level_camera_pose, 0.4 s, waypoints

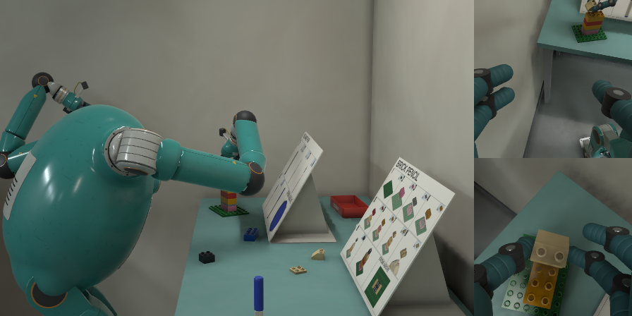R -47 408 2117, -30 77 57, 76 -17 63, 34, tips 0 -24 147, 12 34 146, -12 18 146. L -466 244 2175, 80 58 14, 17 0 -98, 72, tips 0 45 145, 12 -44 147, -12 -44 147. Base. Camera 548, 0 17 99, 100 1 0
R488602779470577557576483563034t500500500i500500500m500500500 L383561794580558514517500402072t500500500i500500500m500500500 B500500500

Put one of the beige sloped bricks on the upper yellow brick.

R488605781471576558576482562019t500507498m500488496 L384561794580558514517500401072
